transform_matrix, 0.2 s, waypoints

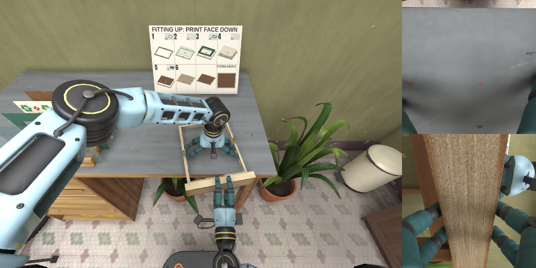R 357 -72 867, 100 -2 0, 0 -1 100, 47, tips 18 -32 131, 19 32 131, -19 32 131, -19 -32 131. L 481 -37 863, 0 2 -100, 1 100 2, 112, tips 19 84 122, 19 -95 113, -19 -88 118, -19 92 115. Base. Head 0 51. Camera 128 0 1429, 62 0 -78, 0 -100 0
right matrix: 0.019 0.003 1.000 0.357 1.000 -0.006 -0.019 -0.072 0.006 1.000 -0.003 0.867; gripper: 0.047; thumb: 0.018 -0.032 0.131; index: 0.019 0.032 0.131; middle: -0.019 0.032 0.131; ring: -0.019 -0.032 0.131
left matrix: -1.000 0.007 0.001 0.481 0.007 1.000 0.017 -0.037 -0.001 0.017 -1.000 0.863; gripper: 0.112; thumb: 0.019 0.084 0.122; index: 0.019 -0.095 0.113; middle: -0.019 -0.088 0.118; ring: -0.019 0.092 0.115
base: 0.000 0.000 0.000
head: -0.002 0.898

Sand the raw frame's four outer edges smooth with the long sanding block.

right matrix: 0.023 -0.002 1.000 0.357 1.000 -0.007 -0.023 -0.110 0.007 1.000 0.002 0.868; gripper: 0.032; thumb: 0.018 -0.009 0.125; index: 0.020 -0.003 0.118; middle: -0.018 -0.003 0.119; ring: -0.018 0.003 0.118
left matrix: -1.000 -0.005 -0.004 0.478 -0.005 1.000 0.009 -0.038 0.004 0.009 -1.000 0.856; thumb: 0.020 0.099 0.105; index: 0.019 -0.105 0.097; middle: -0.019 -0.118 0.072; ring: -0.019 0.118 0.072
head: -0.004 0.896
